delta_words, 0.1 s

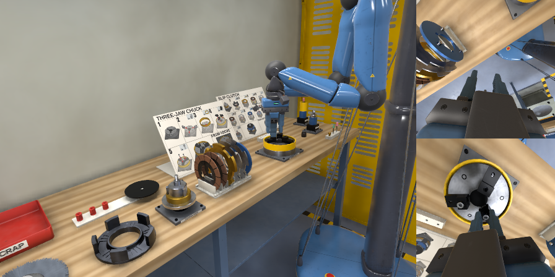R 300 425 1242, 0 100 0, -15 0 -99, 19. L 239 315 974, -1 100 0, 100 1 -5, 38. Base. Camera 533, -2 33 95, 100 7 0

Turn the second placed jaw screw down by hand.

R up 1 cw 2 close 19 L right 0 B500500500
